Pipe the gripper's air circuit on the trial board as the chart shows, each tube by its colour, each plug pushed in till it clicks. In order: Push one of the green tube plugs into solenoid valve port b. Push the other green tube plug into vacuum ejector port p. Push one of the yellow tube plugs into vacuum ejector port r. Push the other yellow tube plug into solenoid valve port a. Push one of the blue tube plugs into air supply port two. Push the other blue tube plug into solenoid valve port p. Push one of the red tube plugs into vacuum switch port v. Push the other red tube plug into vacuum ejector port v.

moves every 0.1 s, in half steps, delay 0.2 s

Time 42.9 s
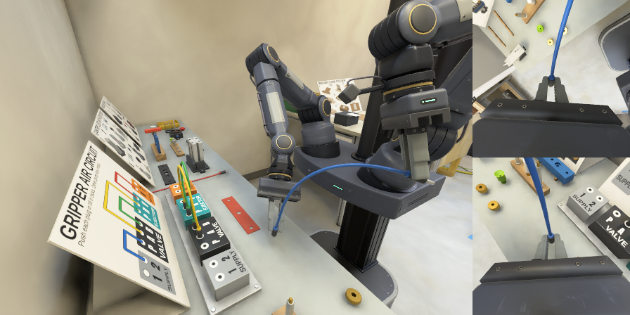C525 R519606356482572433402488513012e521509450 L571552328513592463527533591013e639480366

R468470494494524503500 L454516493484486528500
R466468495493526501500 L451516493484486530500
R465468497494528500500e516486494 L451516493483486532500
R466472495494528500500e518488490 L451516493484486530500
R466474495493528501500 L451516493484486530500e478514461
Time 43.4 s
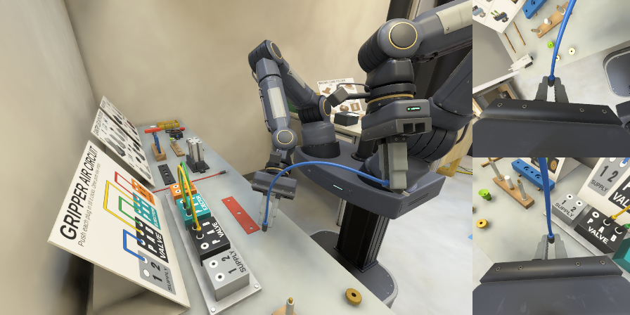C525 R512600355469569434406489533012e523506450 L561556326498589454508546588013e636481362

R465478497493528501500 L448518493486486532500
R465482497493526501500 L448520493487488533500
R465486497496526501500 L442524496490490533500
R462488497496528501500 L441528494493490534500
R463494495493528501500 L441532494497490535500
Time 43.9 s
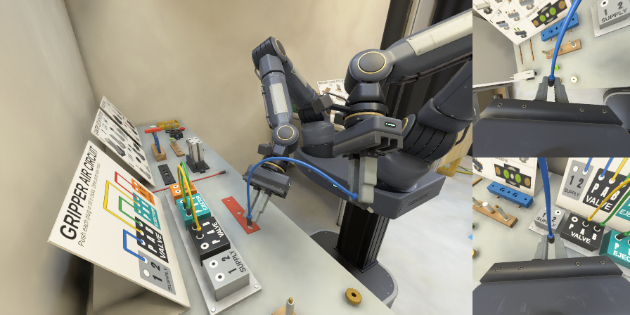C525 R502594353453565441418491556012e526505448 L547561324480578441482556581012e630484353

R462496497493528501500 L437538495501492537500
R462500497493526501500 L435542497504496537500
R463502495493526501500 L437544495508500536500e461542451
R463504495496526501500 L438546497512502535500e469548450
R459504494496526501500 L439548498514504533500
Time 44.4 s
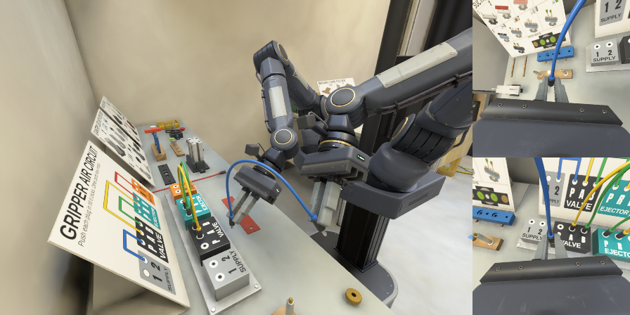C525 R491593352438562451435495576012e527508442 L529571322461568438458547578012e618492342

R454512491496524501500 L441550497515508532500
R453518486496518501500 L442550498517508533500
R460518485 L442548498518508532500
R468516488497502500500 L442546498517508531500
R483514493 L450540499514508528500
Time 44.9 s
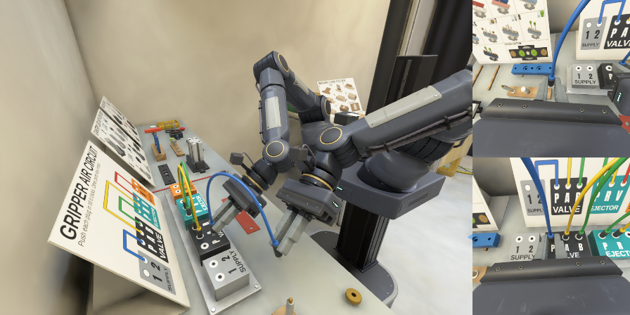C525 R480596349429560464453498588012e526516435 L513585321439561449451521585012e610506329

R497512500 L463532498512506522500
R503506503 L480516499506504513500
hold
hold
hold
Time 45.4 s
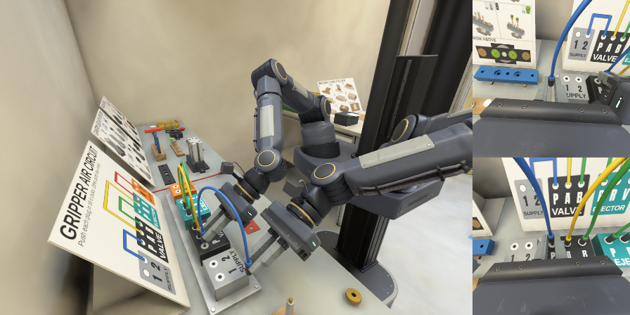C525 R475600347428559464454499589012e524520433 L501595321424552461454500589012e607523318

R500500503
R500504503
R501506504
R503506503
R501508501
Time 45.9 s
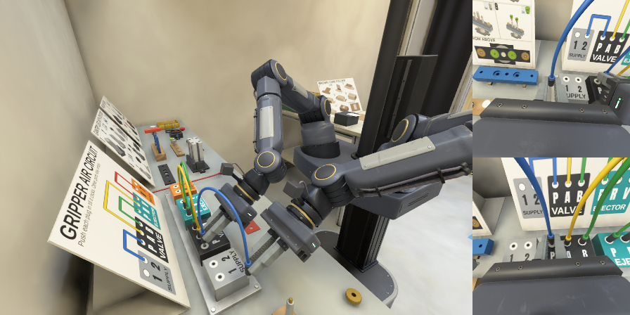C525 R475601347428560464454499589012e524520433 L501595321424552461454500589012e607524318

R500508503
R500506503
hold
hold
R500510503
